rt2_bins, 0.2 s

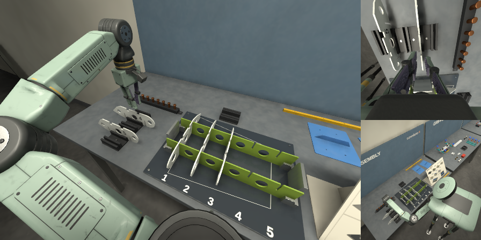R 634 323 124, 0 0 -100, 96 -30 0, 19. Base. Head 15 43. Camera 236 22 458, 70 19 -69, 26 -97 0

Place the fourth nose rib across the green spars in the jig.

0 131 142 116 128 128 141 204 128 128 128 128 128
